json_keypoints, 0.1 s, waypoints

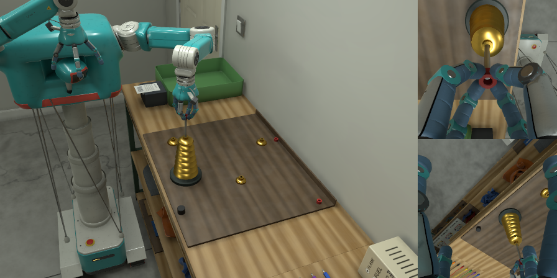R 352 51 453, 0 0 -100, 0 100 0, 126, tips 0 -73 123, 72 0 123, 0 72 123, -72 0 123. L 495 369 287, 0 0 -100, 72 -69 0, 12, tips 0 13 122, 12 0 123, 0 -12 122, -13 0 123. Base. Camera 1544 53 998, -75 29 -60, 34 94 3
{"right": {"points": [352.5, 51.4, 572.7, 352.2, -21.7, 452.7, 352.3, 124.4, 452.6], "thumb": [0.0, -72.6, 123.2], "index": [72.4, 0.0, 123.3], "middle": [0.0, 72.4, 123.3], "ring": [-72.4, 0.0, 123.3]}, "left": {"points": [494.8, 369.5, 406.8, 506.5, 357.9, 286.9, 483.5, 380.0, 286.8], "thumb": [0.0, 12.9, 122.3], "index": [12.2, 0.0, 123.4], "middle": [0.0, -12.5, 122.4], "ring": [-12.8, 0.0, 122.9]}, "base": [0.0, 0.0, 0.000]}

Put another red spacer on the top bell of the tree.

{"right": {"points": [352.1, 51.1, 573.5, 351.9, -21.9, 453.5, 352.1, 124.2, 453.4], "thumb": [0.0, -72.5, 123.2], "middle": [0.0, 72.3, 123.3]}, "left": {"points": [494.4, 384.1, 395.9, 502.2, 362.1, 277.8, 487.8, 375.9, 275.9], "thumb": [0.0, 4.8, 118.2], "index": [-2.1, 1.0, 116.1], "middle": [0.0, -0.8, 115.7], "ring": [0.8, 1.0, 116.0]}, "base": [-0.7, 0.0, 0.000]}
